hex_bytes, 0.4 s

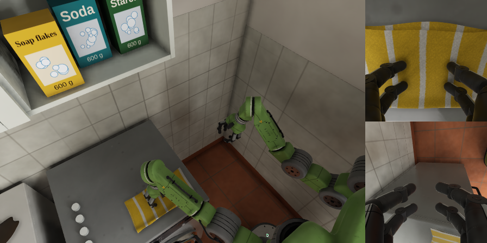R 189 889 633, -30 94 14, 51 28 -81, 28, tips 18 -22 147, 18 22 147, -18 22 147, -18 -22 147. L -123 982 360, 0 100 0, 84 0 54, 60, tips 19 38 146, 18 -38 147, -18 -38 147, -18 38 147. Camera 1000, -2 78 63, 100 3 0

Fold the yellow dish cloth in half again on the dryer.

800800800800800800C608008008008008008008008008008008008007FC80184E800800800868800800800800800800800800800800800800
